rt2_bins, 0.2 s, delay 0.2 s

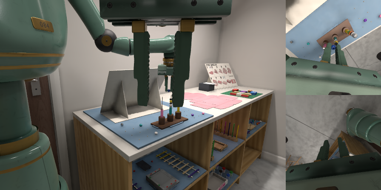R 417 -168 1102, 0 0 -100, -100 -8 0, 26. L 408 478 985, -1 10 -99, 100 4 -1, 13. Base. Camera 430 -345 1142, -18 96 -23, 98 18 0

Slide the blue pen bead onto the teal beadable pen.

0 128 128 128 128 128 128 196 130 128 127 128 127 128 229 128 128 128
